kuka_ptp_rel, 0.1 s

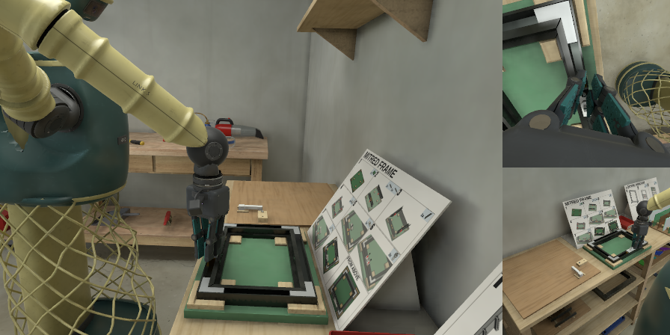R joints 144 50 11 114 -68 -51 -35, 634 -435 933, 0 0 -100, -93 37 0, 13. Torso joints 654. Camera 814 -1078 1294, -13 96 -25, 99 14 3

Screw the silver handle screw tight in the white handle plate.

PTP_REL {A1 -0.99, A2 1.05, A3 1.65, A4 -0.46, A5 -0.96, A6 -1.21, A7 -11.14}
SET_torso({t1 0.9})
